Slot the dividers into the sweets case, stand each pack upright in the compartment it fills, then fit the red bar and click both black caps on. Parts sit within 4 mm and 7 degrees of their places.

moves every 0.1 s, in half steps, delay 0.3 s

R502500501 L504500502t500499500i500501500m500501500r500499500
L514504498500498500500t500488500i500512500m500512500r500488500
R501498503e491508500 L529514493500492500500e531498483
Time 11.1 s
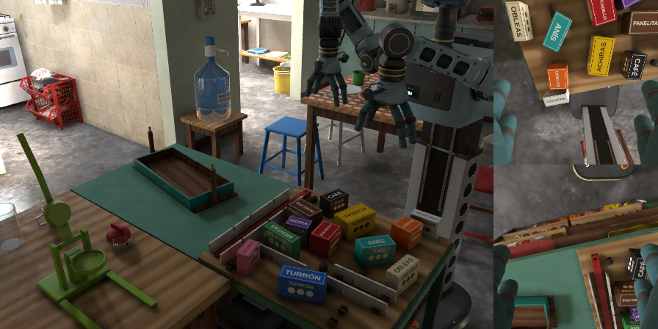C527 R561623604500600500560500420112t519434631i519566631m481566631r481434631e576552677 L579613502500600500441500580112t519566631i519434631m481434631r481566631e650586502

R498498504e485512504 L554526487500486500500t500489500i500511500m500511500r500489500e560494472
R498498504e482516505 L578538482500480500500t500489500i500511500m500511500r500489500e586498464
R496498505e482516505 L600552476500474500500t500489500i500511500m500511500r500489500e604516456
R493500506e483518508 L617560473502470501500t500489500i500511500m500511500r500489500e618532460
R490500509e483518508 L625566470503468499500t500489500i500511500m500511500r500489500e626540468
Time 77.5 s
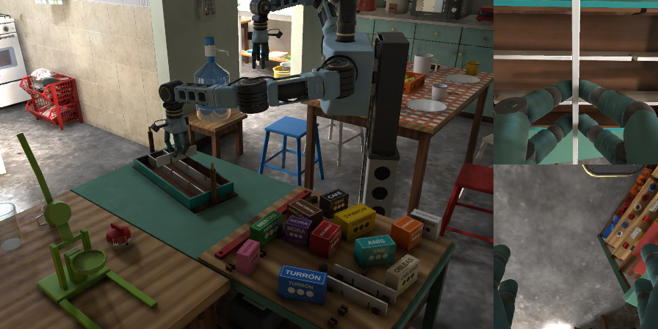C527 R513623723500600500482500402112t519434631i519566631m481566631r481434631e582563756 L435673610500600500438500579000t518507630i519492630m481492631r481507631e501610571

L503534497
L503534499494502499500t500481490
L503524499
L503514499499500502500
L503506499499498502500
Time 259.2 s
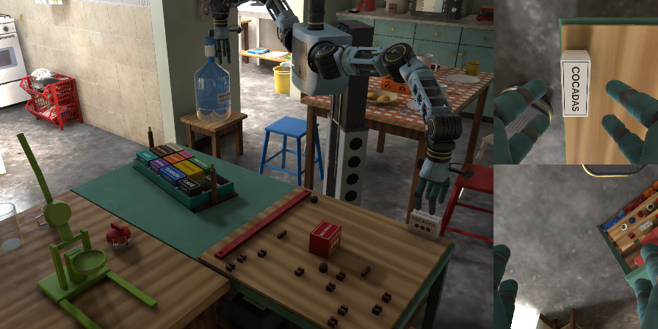C527 R472623746500600500517500401112t519434631i519566631m481566631r481434631e525561801 L619670512500600500434500424051t519534631i519467631m481467631r481534631e612592584

L498534505i500500501m500500501r500499500
L498550505
L500556504500498500500
L501548503
L501536503
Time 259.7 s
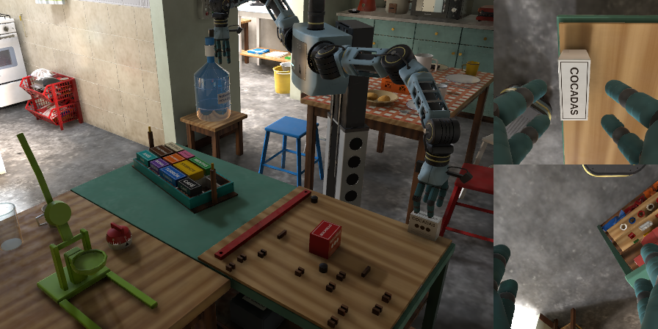C527 R472623746500600500517500401112t519434631i519566631m481566631r481434631e525561801 L618676512500600500434500424050t519533631i519467631m481467631r481533631e612594584

L501520503
hold
hold
hold
Lt500494500i500506500m500506500r500494500
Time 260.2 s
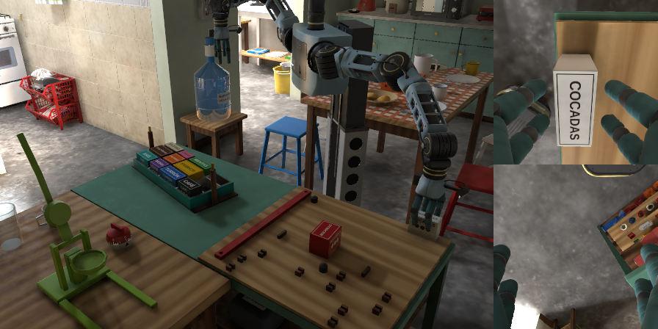C527 R472623746500600500517500401112t519434631i519566631m481566631r481434631e525561801 L618683512500600500435500424050t519533631i519467632m481467631r481533631e611598582

Lt500488500i500513500m500512500r500488500
Lt500488500m500512500r500488500
Lt500498500i500504499m500504499r500497499
Lt500494498i500512496m500511497r500489497
Lt500487496i500521492m500520493r500480493
Lt500482494i500526490m500526490r500474490
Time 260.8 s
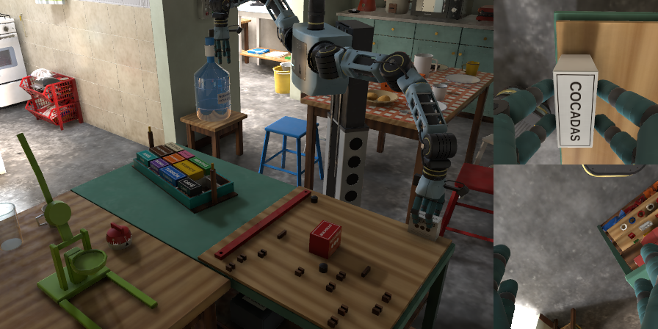C527 R472623746500600500517500401112t519434631i519566631m481566631r481434631e525561801 L618683512500600500435500424032t519524631i519476632m481476631r481524631e611598582

hold
L499494502i500525490
L496478505
L492460508
L475442517500502500500
L453430527499502502500
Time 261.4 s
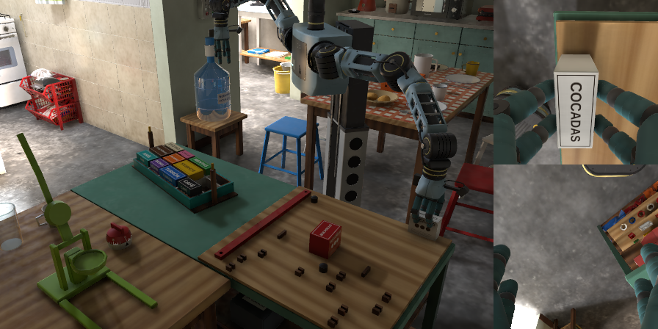C527 R472623746500600500517500401112t519434631i519566631m481566631r481434631e525561801 L618682512500600500435500424028t519522630i519478631m481478631r481522631e611598583

L425428541497504501500
L402432553497504501500e516428542
L385450563497504501500
L376470568498506504500
L371488570498506504500
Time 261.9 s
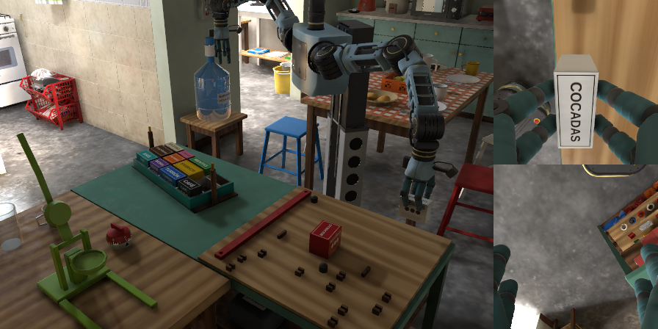C527 R472623746500600500517500401112t519434631i519566631m481566631r481434631e525561801 L606668518501600498434499425027t519522630i519478631m481478631r481522631e614583589

L368496571498506504500
L368498571498504504500
L367498573498504504500e475476493
L367498573498506504500e472484485
L367498573498506504500e468490479
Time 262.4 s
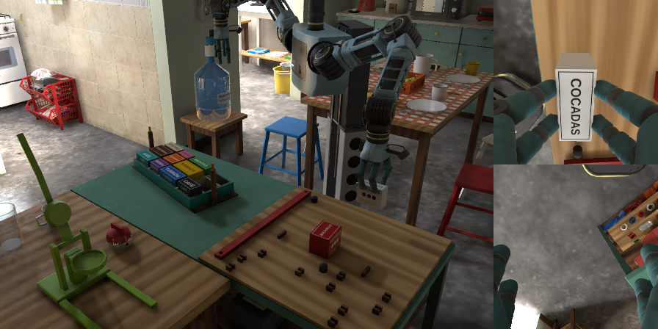C527 R472623746500600500517500401112t519434631i519566631m481566631r481434631e525562801 L575665534500600495431496428027t519522630i519478631m481478631r481522631e612573593

L368498571497506503500e459496473
L368498571e454502466
L368498571497506503500e450510460
L370498572
L370498572498506504500
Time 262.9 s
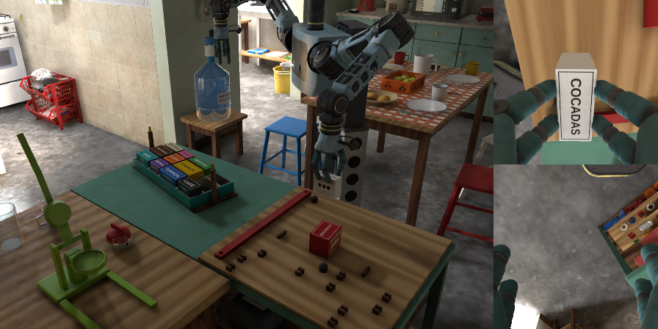C527 R472623746500600500517500401112t519434631i519566631m481566631r481434631e525562801 L549664547499600493428494431027t519522630i519478631m481478631r481522631e603570588

L370498572498506504500
L368498571497506503500
L370498572497506503500
L370498572496506505500
L371498570
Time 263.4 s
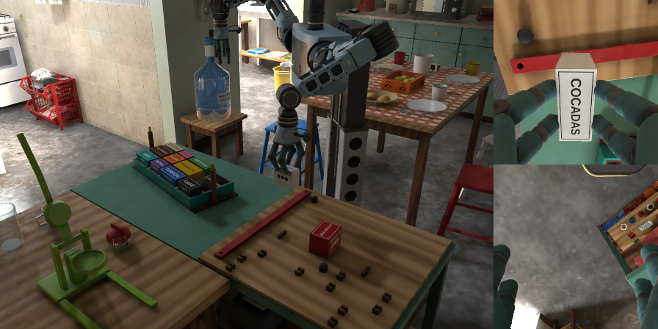C527 R471623746500600500517500401112t519434631i519566631m481566631r481434631e525561801 L519664562498600490425492434027t519522630i519478631m481478631r481522631e589577577

L372498568498504505500e393724481
L374498567e371718515
L379498567497504503500
L389500565495506502500
L410508555
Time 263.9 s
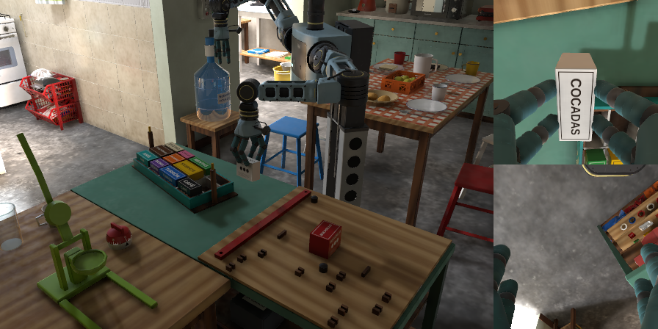C527 R472623746500600500517500401112t519434631i519566631m481566631r481434631e525562801 L491664577496599489423490437027t519522630i519478631m481478631r481522631e568616569

L434520541
L461532524497504503500
L480538511
L494528504
hold
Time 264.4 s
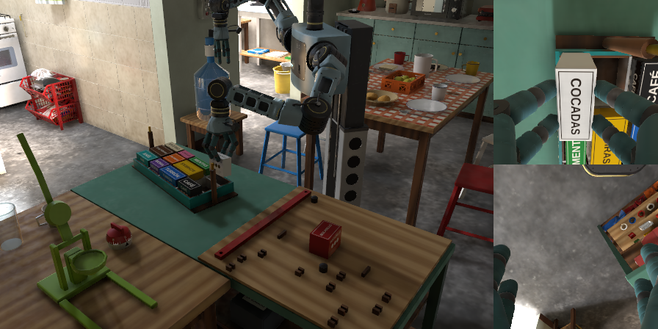C527 R471623747500600500517500401112t519434631i519566631m481566631r481434631e525562801 L471667587496599487422489439027t519522630i519478631m481478631r481522631e547631578

hold
hold
L502498501
hold
hold
L503498499
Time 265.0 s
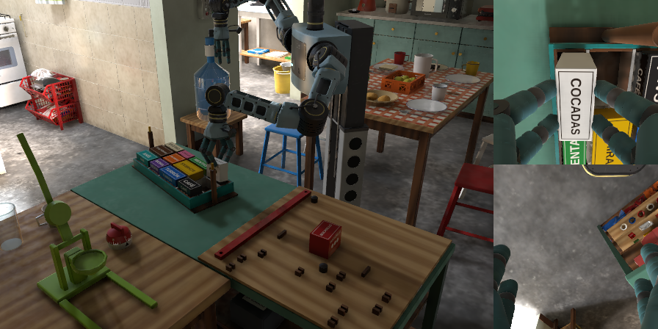C527 R471623746500600500517500401112t519434631i519566631m481566631r481434631e525562801 L470671587495599487421487440027t519522630i519478631m481478631r481522631e547632579

hold
hold
L504498502
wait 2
L504498502499498502500
L505498502
L505502502
L505506504
L503508508
L503508512
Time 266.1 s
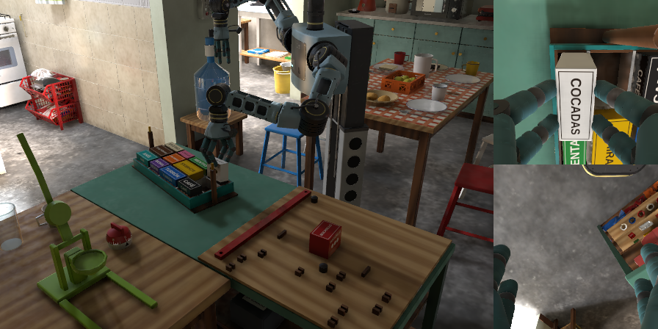C527 R471623746500600500517500401112t519434631i519566631m481566631r481434631e525562801 L471671587494599486422487439027t519522630i519478631m481478631r481522631e548632578

L501510507505500498500
L499516497513498495500
L497524488519498491500
L496530483522500490500
L498530486516500494500
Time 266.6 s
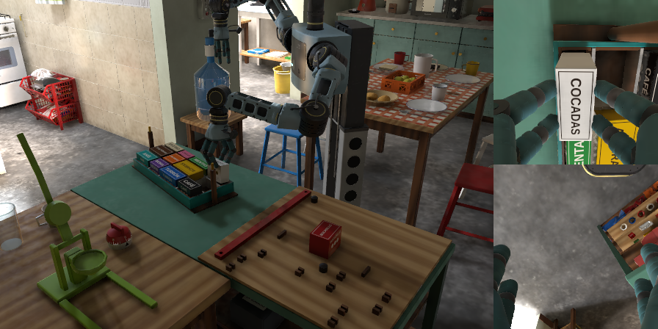C527 R471623747500600500517500401112t519434631i519566631m481566631r481434631e525562801 L471674588496599491422491438027t519522630i519478631m481478631r481522631e547633579

L501526494
L503522499
L502518501500500500500
L502512501i500524491
hold
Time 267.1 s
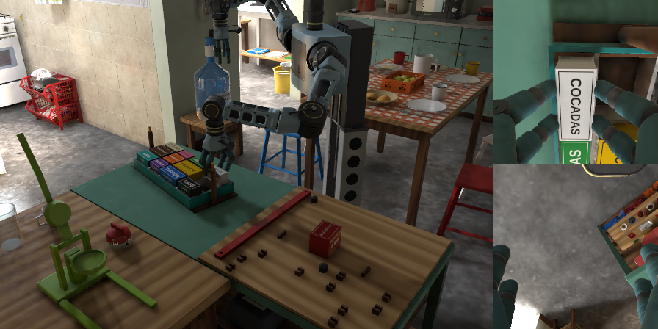C527 R471623746500600500517500401112t519434631i519566631m481566631r481434631e525562801 L470680586500600500422500438027t519522630i519478631m481478631r481522631e546634580

hold
L502500501t500488496i500518494m500519493r500481493
Lt500496499i500506498m500507498r500493498
L502498501t500501500i500499500m500499500r500501500
L502496501t500503500i500497500m500497500r500503500
L503480499t500505500i500496500m500495500r500505500
L506460496500502500500t500518500i500483500m500483500r500518500
L513428490500504500500t500521500i500479500m500479500r500521500
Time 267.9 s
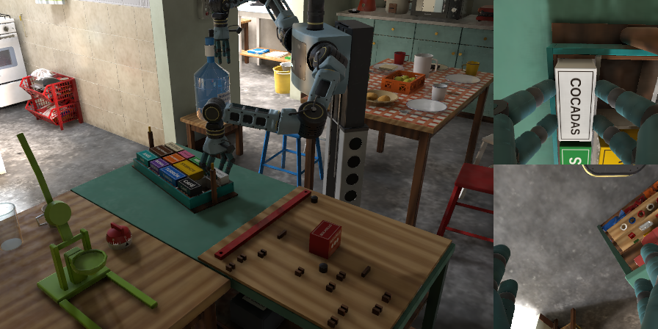C527 R471623746500600500517500401112t519434631i519566631m481566631r481434631e525562801 L470681586500600500422500438033t519524630i519475631m481475631r481524631e546634580

L518406484500508500500t500516500i500484500m500484500r500517500
L523394477500510500500t500507500r500508500e506450476
L527400473500512500500r500503500e515438472
L537422461500516500500e528442471
L549452449501522498500e543454473
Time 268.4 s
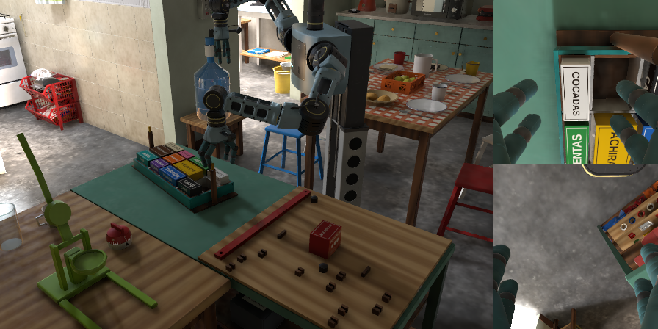C527 R471623747500600500517500401112t519434631i519566631m481566631r481434631e525562801 L473664583500600499419499442072t519545631i519456631m481456631r481544631e547629577

L566482430501530498500
L580502413501538498500
L590514400500544500500
L597516394500546500500
L599518393500546500500
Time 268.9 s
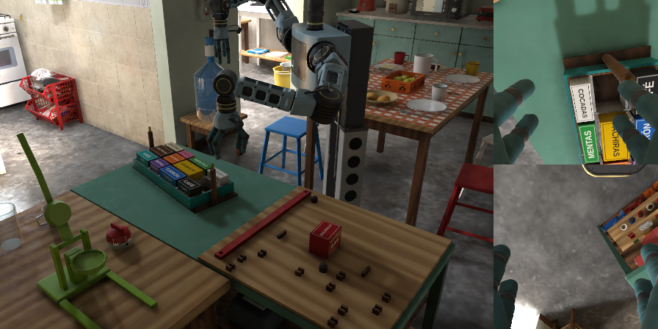C527 R471623746500600500517500401112t519434631i519566631m481566631r481434631e525562801 L484657571500600500410500457073t519545631i519456631m481456631r481544631e559617570

L600518391500548500500
L600518391500548500500
L600518391498548499500
L600518391498548499500
L600518391497548501500
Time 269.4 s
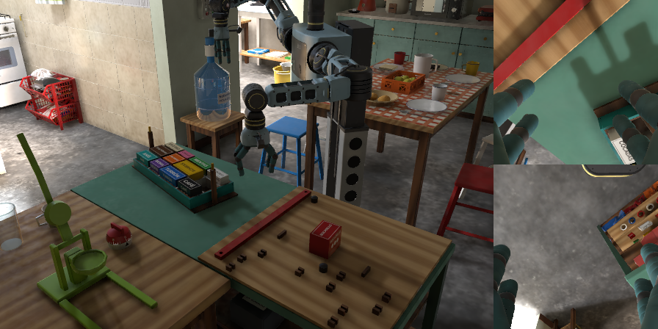C527 R472623746500600500517500401112t519434631i519566631m481566631r481434631e525562801 L505662547500600501400500492073t519545631i519456631m481456631r481544631e578598569

L600518391497548501500
L600518391498548499500
L597518394498546499500
L593518399498544499500
L583516412498540499500
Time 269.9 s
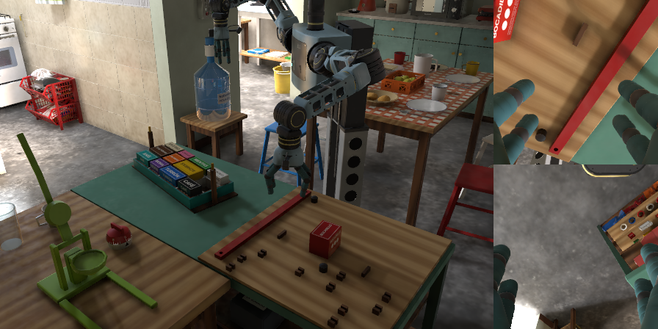C527 R472623746500600500517500401112t519434631i519566631m481566631r481434631e525562801 L527666523499600501404499528073t519545631i519456631m481456631r481544631e584591571

L572514425498536499500
L555510444498528499500
L539508460498520499500
L522504479
L510502493
